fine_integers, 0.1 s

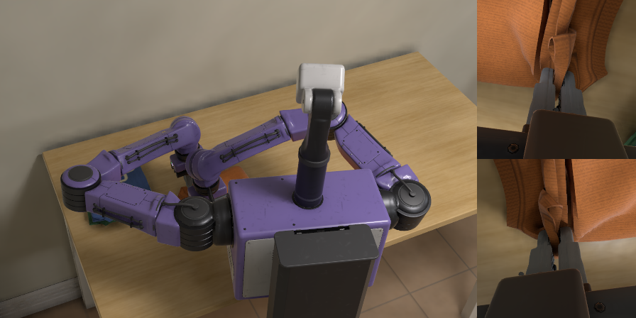R 298 187 38, 2 -8 -100, 30 -95 8, 10. L 425 226 38, 2 -8 -100, -30 95 -9, 9. Base. Camera -916 321 1466, 70 -12 -70, -14 -99 3
29819,18739,3790,30216,4704,177,993,42466,22585,3762,-4797,30911,-1324,913,0,0,0

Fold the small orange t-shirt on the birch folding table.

29776,19045,3679,30782,4794,9,1808,42415,22883,3649,-4805,30977,-345,1835,-4,0,-3
